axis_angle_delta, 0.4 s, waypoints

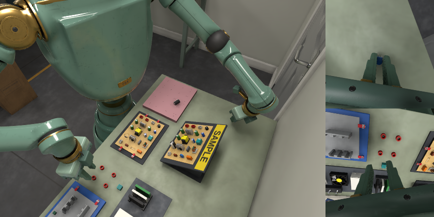R 346 -273 923, 13 12 -99, -67 74 0, 26. L 480 310 841, -32 10 -94, 30 95 0, 13. Base. Camera 694 -275 1585, -47 40 -79, 64 77 1

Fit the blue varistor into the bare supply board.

right position: 0.0 0.0 0.0
left position: -3.5 1.0 1.5; rotation: -0.01 0.03 1.00 22.1; gripper: 1.1
base: 0.0 0.0 0.0
